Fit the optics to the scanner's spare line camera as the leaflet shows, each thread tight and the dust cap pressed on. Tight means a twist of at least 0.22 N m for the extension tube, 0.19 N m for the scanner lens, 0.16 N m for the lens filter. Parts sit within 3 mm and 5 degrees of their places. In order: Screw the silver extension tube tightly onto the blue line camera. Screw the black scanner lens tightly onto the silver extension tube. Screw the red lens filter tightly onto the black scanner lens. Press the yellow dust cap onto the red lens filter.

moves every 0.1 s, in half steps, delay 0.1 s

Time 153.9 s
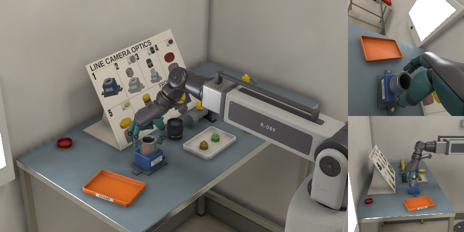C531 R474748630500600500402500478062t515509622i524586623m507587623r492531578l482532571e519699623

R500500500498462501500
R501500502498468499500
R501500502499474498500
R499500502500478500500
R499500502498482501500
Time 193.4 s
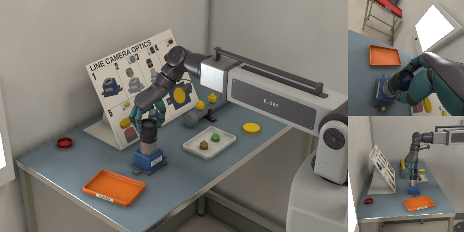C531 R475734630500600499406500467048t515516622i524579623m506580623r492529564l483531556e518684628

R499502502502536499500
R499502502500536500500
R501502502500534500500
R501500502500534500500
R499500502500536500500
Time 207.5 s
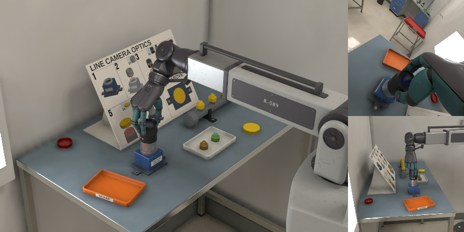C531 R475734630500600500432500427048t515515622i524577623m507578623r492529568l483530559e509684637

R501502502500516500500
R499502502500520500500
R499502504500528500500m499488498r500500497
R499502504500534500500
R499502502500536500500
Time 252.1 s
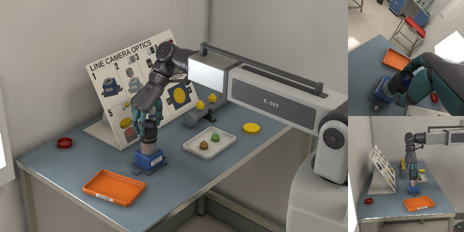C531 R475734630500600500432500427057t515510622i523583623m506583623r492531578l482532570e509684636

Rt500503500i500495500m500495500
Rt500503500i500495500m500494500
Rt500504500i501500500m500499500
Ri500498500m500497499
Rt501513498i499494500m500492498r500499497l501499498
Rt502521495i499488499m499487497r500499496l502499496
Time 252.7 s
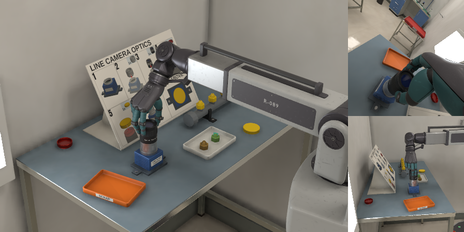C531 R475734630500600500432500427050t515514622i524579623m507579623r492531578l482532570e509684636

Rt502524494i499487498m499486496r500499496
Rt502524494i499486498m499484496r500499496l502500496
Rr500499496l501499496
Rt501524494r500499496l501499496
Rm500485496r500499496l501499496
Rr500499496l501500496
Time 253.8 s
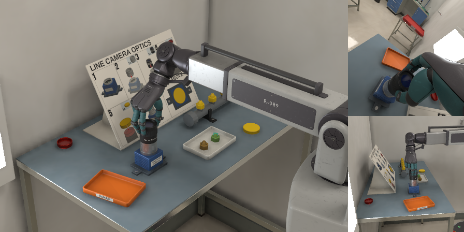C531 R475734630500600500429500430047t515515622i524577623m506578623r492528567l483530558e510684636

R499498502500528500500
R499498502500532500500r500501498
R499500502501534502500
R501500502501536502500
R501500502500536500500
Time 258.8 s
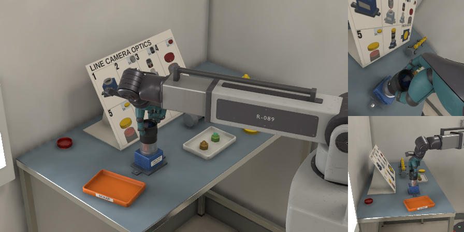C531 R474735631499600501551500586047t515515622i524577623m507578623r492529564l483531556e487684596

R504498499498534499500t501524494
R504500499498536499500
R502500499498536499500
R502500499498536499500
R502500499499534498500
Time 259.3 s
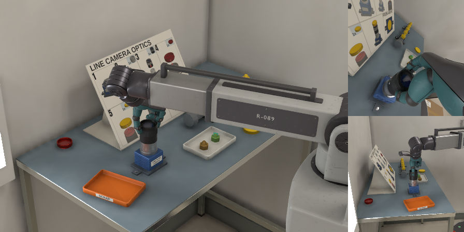C531 R474735631499600501577500564047t516515622i524577623m507578623r492529564l483531556e479684601

R501500498499528498500
R501498498498522501500
R502498499498518501500
R502498499498514499500
R501498498498508499500
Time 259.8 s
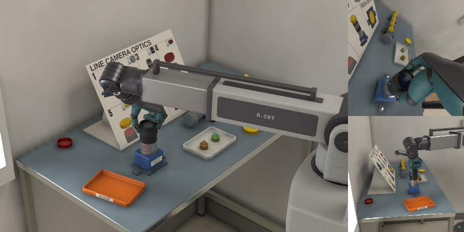C531 R474735631499600501590500543047t516515622i524577623m507578623r492529564l483531556e474684606

hold
hold
Rt500519496i498489499m499489498r500500499
Rt500506499i499496500m500496499
Rt500499500i500501500m500501500r499500500
Rr499500500
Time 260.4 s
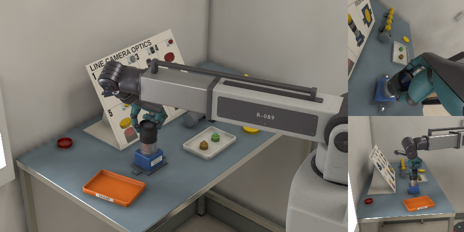C531 R474735631500600500592500539048t516515622i524577623m507578623r492529564l483531556e474684607

Rt499499500i500501500m500501500r500500499
Rm500501500r500500499
R501500502500500500500t499498500i500503500m500503500r500500501l500500501
Rt499494500i500507500m500506500r500500503l500499504
Rt499490499i499510500m499509500r500501506l500499507
Rt499494500l500500505
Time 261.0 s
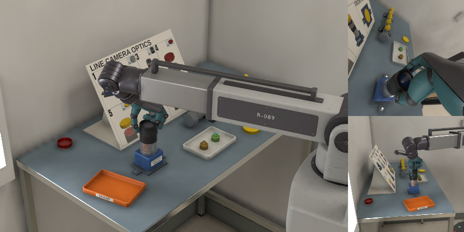C531 R475734630500600500592500539057t516511622i524582623m507583623r492528566l483531557e474684606

Rr499503506l500501508
Ri500501500m500502500r499502505
Rr500502504l500501505
R501500502500494500500r500501502l500501504
R501500502500488500500r500500502
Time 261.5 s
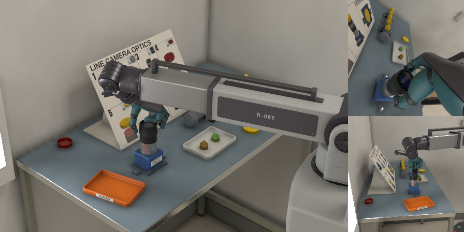C531 R475734630500600500592500540071t515504622i524590623m506590623r491531575l482531567e474684607

R500500500500482500500
R499500502500478500500l500501502
R499500502500472500500
R499500502500466500500
R501500502500464500500
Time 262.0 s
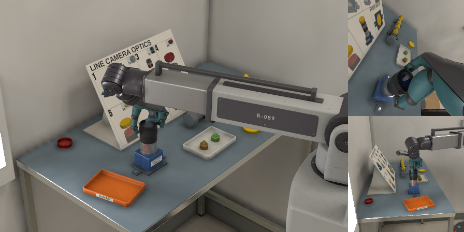C531 R475734630500600500583500556071t515504622i524590623m507590623r491532578l482532570e477684603

R500500500500464500500
R500500500500464500500
R501500502501464502500
R501500504501464502500
R501500504500462500500
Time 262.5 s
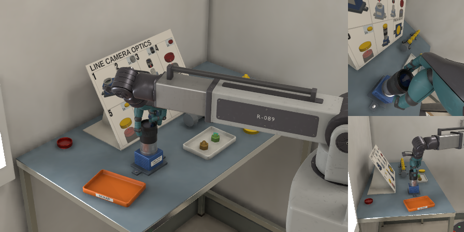C531 R475734630500600500558500581071t515504622i524590623m507590623r491532578l482532570e485684597

R501500502500462500500
R501500502500464500500
R499502502501464502500
R499502502501464502500
R501500502500464500500
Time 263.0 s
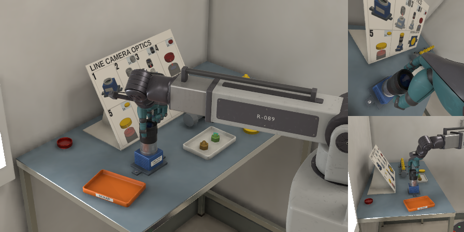C531 R474734631500600500525500597071t515504622i524590623m507590623r491532578l482532570e494684594

R501500502500464500500
R501500502501464502500
R501500502501464502500
R501500502500464500500
R499500502498464501500
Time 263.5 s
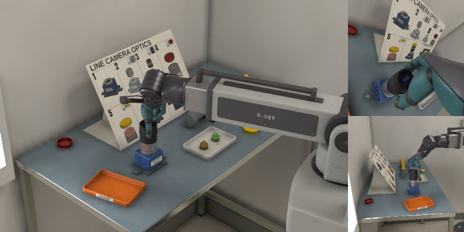C531 R475734631500600500490500600071t515504622i524590623m507590623r491532578l482532570e504684594

R499500502498464501500
R501500502500464500500
R501502502501464502500
R501502502501464502500
R501500502500464500500
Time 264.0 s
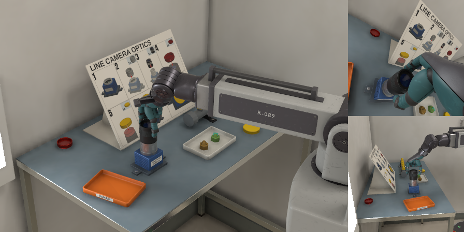C531 R474735631500600500456500590071t515504622i524590623m507590623r491532578l482532570e512685597

R501500502498464501500
R501500502498464501500
R501500502500464500500
R498500501500464500500
R499500502498464501500
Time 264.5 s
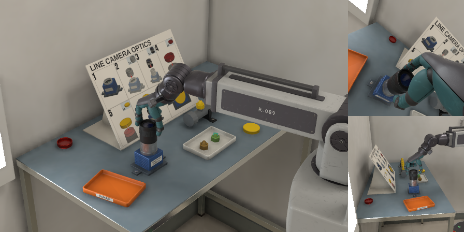C531 R475734630500600500428500569071t515504622i524590623m507590623r491532578l482532570e519684602

R499500502498464501500
R501500502500464500500
R501500502500464500500
R499500502498464501500
R499500502498464501500
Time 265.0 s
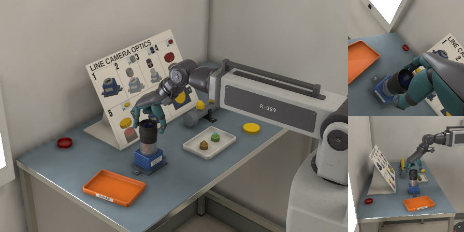C531 R475734630500600500408500540071t515504622i524590623m507590623r491532578l482532570e522684609

R501500502500462500500
R499502502500462500500
R499502502498464501500
R500500500498464501500
R500500500500464500500
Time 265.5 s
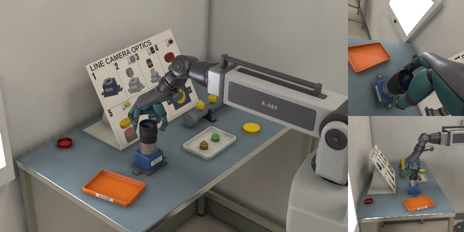C531 R474734630500600500400500505071t515504622i524590623m507590623r491532578l482532570e522684617

R499500502500464500500
R499500502498464499500
R501500502498464499500
R501502502500464500500
R500502500500464500500
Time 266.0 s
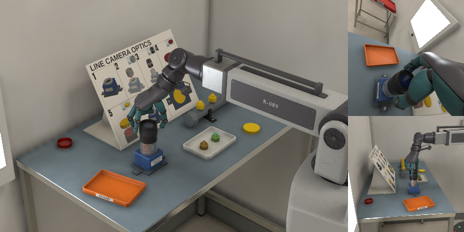C531 R475734630500600500405500470071t515504622i524590623m507590623r491532578l482532570e519684626

R499500502500464500500
R499500502498464499500
R499500502498464499500
R499500502500470500500
R501500502500478500500
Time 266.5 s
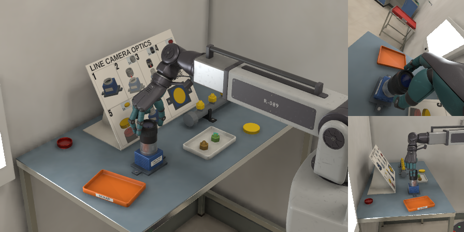C531 R474734630500600500421500439071t515504622i524590623m507590623r491532578l482532570e513684634

R500500500499482498500
R500500500499486498500
R498502501500492500500
hold
R501500502
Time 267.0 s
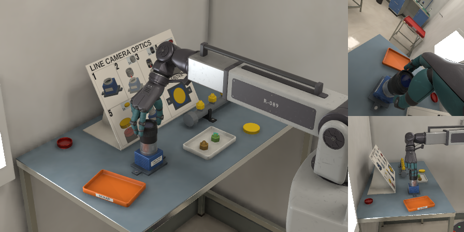C531 R474734630500600500432500427071t515504622i524590623m507590623r491532578l482532570e509684636

Rt500502500i500499500m500498500
Rt500505500i500496501m500495500
Ri500495500
Rt500504500i500495500m500495500
Rm500495500
Rt500502500i500496500m500495500
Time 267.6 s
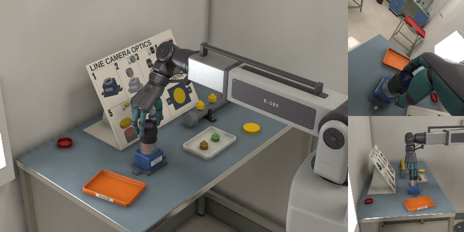C531 R475734630500600500432500427061t515509622i524585623m507585623r491532578l482532570e509684636

Rt500502500i500495500m500495500
Rt500503500i500495500m500495500
Rt500504500i500495500m500495500
Rt500504500i500495500m500499500
Rt500500499i500499500m500498499
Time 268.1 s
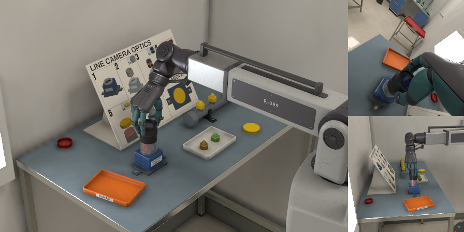C531 R475734630500600500432500427051t515513622i524579623m507579623r491532578l482532570e509684636

Rt501509498i500496499m500494498r500499498l501500499
Rt501519496i499491499m499489497r500499496l501499497
Rt502525495i499487499m499486497l502499496
Rt501523495r500499496l502499496
Rt501524495i499487499m500485497r500499496l502500496
Rt501524494r500499496l501499496
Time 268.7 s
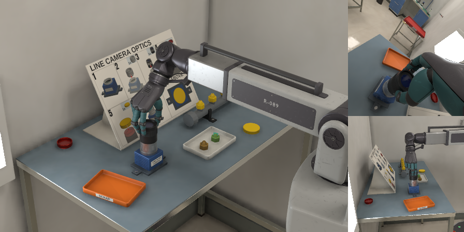C531 R475734630500600500432500427048t515515622i524577623m506578623r491530574l483531565e509684636

Rr500499496l501499496
Rr500499496l500499496
hold
R499500502500506500500r500499496l500500498
R499500502500512500500r500499496l500501498
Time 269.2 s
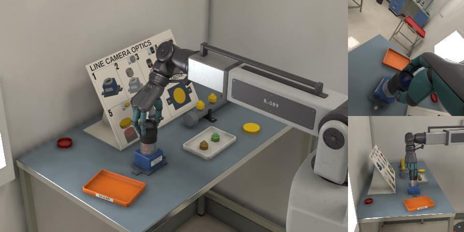C531 R475734630500600500431500427048t515515622i524577623m506578623r492529569l483530559e509684636

R499500502500516500500
R499500502500520500500r500500496
R499500502500528500500
R499500502500534500500
R499500502500534500500
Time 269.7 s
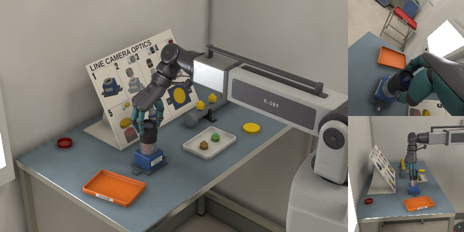C531 R474734630500600500418500443048t515515622i524577623m507578623r492528565l483531557e513684633

R499500502500534500500
R501500502500536500500
R501500502500536500500
R499500502500534500500
R501500502500534500500
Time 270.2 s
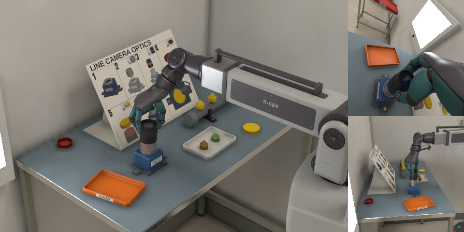C531 R474734630500600500403500474048t515515622i524577623m507578623r492528565l483531557e519684626

R501500504500536500500
R501500504502536499500
R501500504502536499500
R501500504500536500500
R501500504500536500500t505523494i497487498r500501498
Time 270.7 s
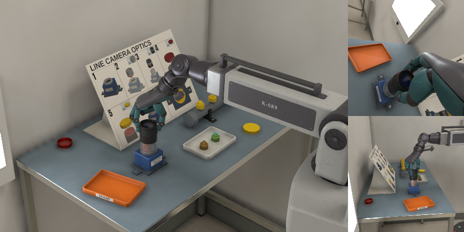C531 R474734630500600500400500508047t513515622i525577623m507578623r492528565l483531557e522684617

R502500506502536499500
R502500506502536499500
R502500506500536500500
R502500506500536500500t507523494m499484495
R502500506500538500500
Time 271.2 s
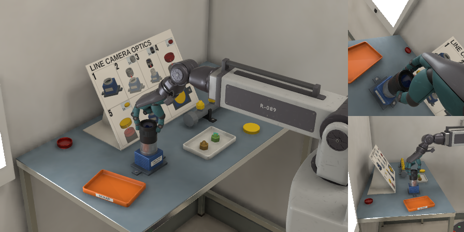C531 R474734630499600500408500540047t511516622i525577623m508579623r492529564l483531557e522685609

R502500506499538498500t510524494
R501500504501538498500
R501500502502538499500t514524494i496486498m498485496
R500500500500538500500
R500500500499532498500t517524494
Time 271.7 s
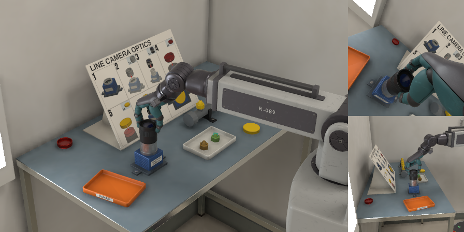C531 R475734631499600500427499568046t508516621i524577623m507577623r492529564l483531557e519685603

R497500497499526498500
R497500497500522500500t520524494i497485498m499489497
R497500495500518500500
R495500495
hold
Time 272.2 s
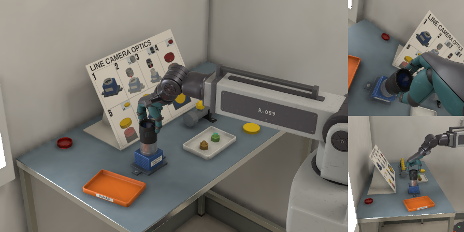C531 R475734632500600501441499581045t508517621i524577623m506575622r492529564l483531557e517685599

hold
Rt511512499i498492500m500495499r500500499
Rt499500500i500499500m501500500r500501500
Rt500499500i500501500m500501500r499500500
Rr500500499
Rt502499500i500501500m500500499r500500499
Rm500500499
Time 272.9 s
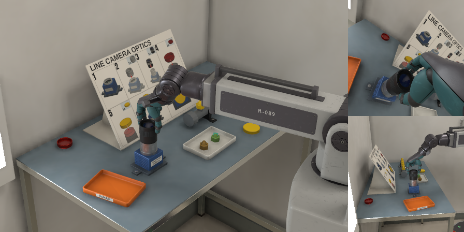C531 R475734631500600501442499581048t505515621i523579623m505577623r492529565l483531557e516684599

Rt503495500i500505500m500504500r500500501l500500501
Rt507492500i500508500m501509500r499500506l499501504
Rt508490500i500510499m501513500r499501506l500500505
Rt506494500m501509500l500500509
Rt503498501i500503500m500504501r500502508l500501507
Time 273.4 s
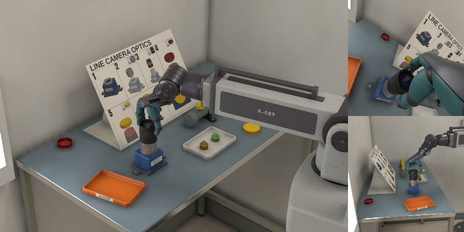C531 R474734631500600500442500582065t512507621i524587623m506587622r492529569l482532560e516684599

hold
Rl500501506
hold
Rr500500501
hold
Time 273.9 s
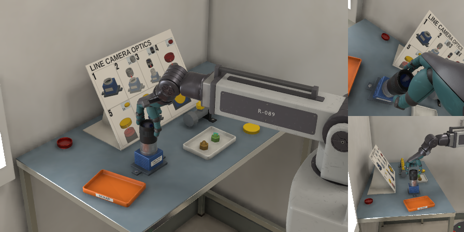C531 R474734631500600500442500581071t515504622i524590623m506591623r492531578l482532570e516684599

hold
R500490500
R500478500
R500464500
R496456501
R473462509
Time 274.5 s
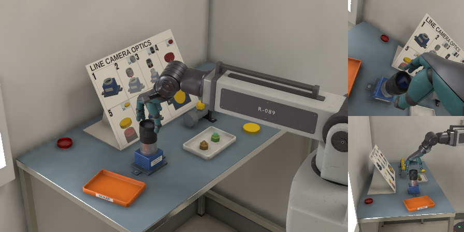C531 R475730630500600500442500581071t515505622i524590623m506591623r492531578l482532570e516681598

R447474518500498500500
R431488520500496500500
R427496519500494500500
R425500522500494500500
R426500526498496501500
